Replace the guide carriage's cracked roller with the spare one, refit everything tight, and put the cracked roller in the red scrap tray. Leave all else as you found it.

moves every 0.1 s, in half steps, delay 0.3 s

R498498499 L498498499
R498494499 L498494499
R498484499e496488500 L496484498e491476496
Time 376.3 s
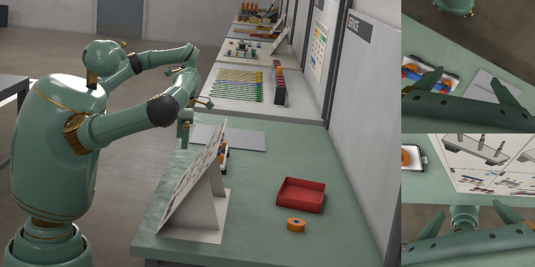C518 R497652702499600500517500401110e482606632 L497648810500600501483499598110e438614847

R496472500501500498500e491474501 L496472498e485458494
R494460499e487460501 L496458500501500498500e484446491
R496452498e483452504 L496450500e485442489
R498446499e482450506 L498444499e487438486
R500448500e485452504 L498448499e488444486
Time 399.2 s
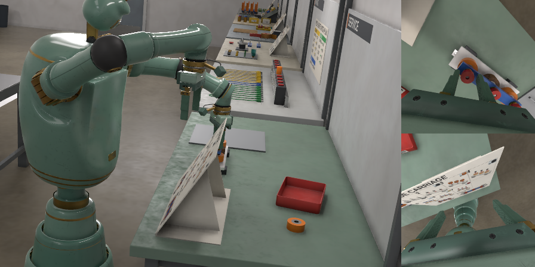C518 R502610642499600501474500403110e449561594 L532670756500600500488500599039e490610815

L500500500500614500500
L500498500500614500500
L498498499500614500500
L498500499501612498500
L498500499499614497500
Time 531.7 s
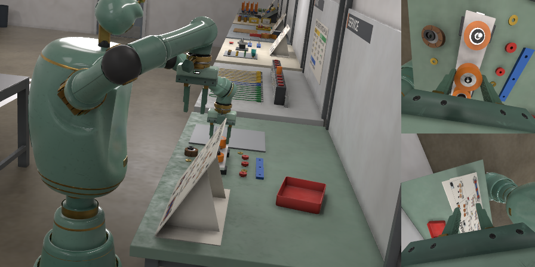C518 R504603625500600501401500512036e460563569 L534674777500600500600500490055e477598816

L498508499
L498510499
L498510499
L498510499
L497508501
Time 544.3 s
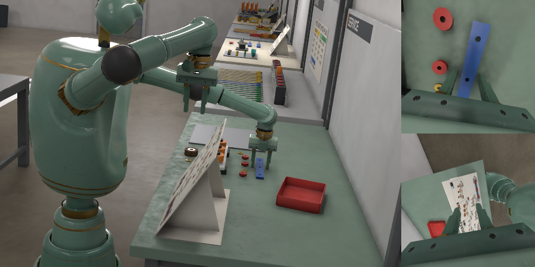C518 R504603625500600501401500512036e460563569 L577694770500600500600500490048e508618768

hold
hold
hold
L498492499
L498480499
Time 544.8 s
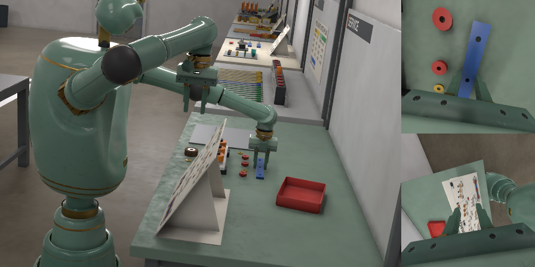C518 R504603625500600501401500512036e460563569 L577694770500600500600500490030e508618768

L494456499e495462548
L485430500
L465416507
L444418513
L428426517
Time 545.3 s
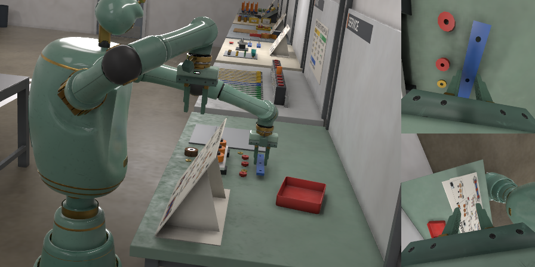C518 R504603625500600501401500512036e460563569 L575686770501600501599499490030e506610778

L418436515
L411446514e442460575
L404458516e435468570
L404472516e431482564
R497498501498500499500 L410482516e436492553
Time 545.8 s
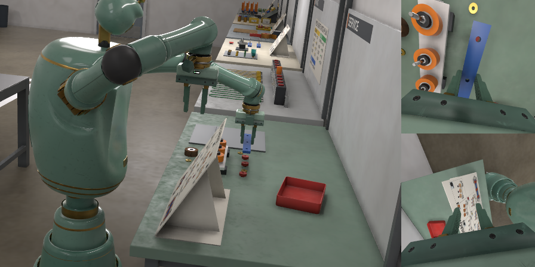C518 R504603625500600501401500512036e460563569 L556668774502600501599498490030e492597803

L427494514e449498539
R500500500 L447508512
L469514506
L488512503
L497508501
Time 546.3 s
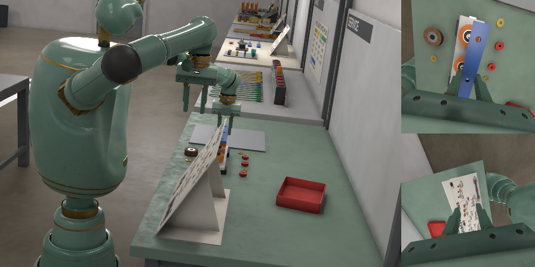C518 R504603625501600501401501512036e460563570 L535665778501600500599499490030e476595817

hold
L500498500
hold
hold
hold
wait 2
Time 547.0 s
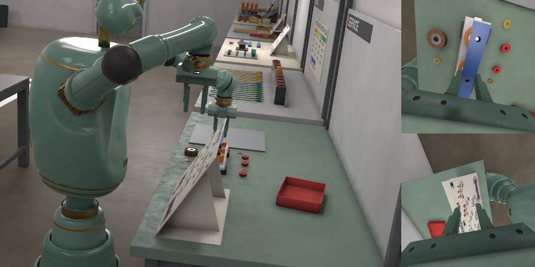C518 R504603625501600501401501512036e460563570 L534667778500600500600500490030e475596817

L498500499
L497500501
L499502502
L500506500
L498510499
L498510499
L498510499
L500510500
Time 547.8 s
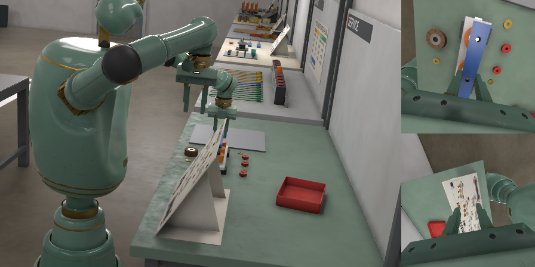C518 R504603625501600501401501512036e460563570 L534669778500600500600500490030e475596817

L500510500
L498510499
L497510501
L497512501
L500498500500500500500
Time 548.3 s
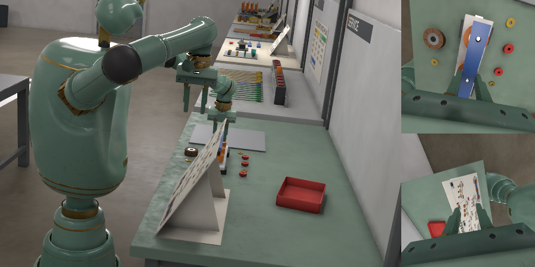C518 R504603625501600501401501512036e460563570 L534672778501600500600499490030e476597817

hold
hold
hold
hold
hold
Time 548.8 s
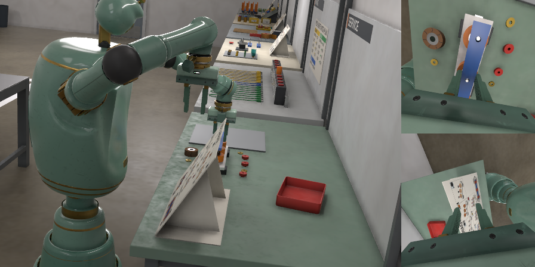C518 R504603625501600500401500512036e460563570 L534672778501600500600499490030e476597817

L497498501
hold
L497498501
L497500501
L497504501
L498508499
L498510499
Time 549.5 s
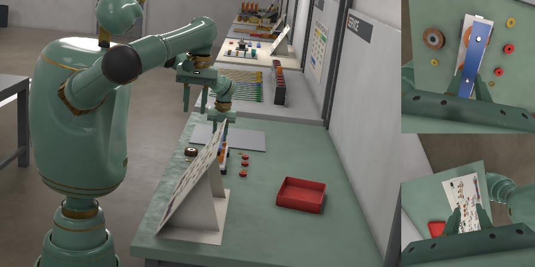C518 R504603625501600501401501512036e460563570 L534672778501600500600499490030e475597817

L498510499
L500510500
L499510502
hold
hold
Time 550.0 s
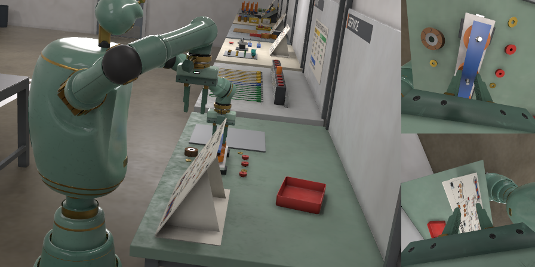C518 R504603625501600501401501512036e460563570 L534675778501600500599499490030e476599817

hold
L500498500
hold
hold
hold
L500500500500500500515
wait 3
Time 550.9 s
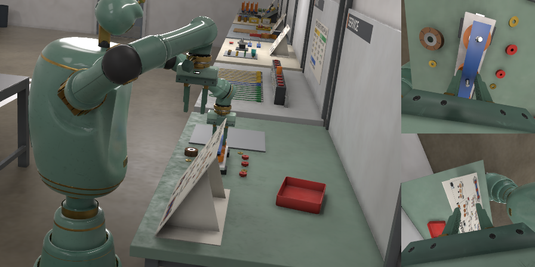C518 R504603625501600501401501512036e460563570 L534675778501600500599499490030e476599817

L497494501
L496482500
L497470501
L497456501
L507450494501506503493
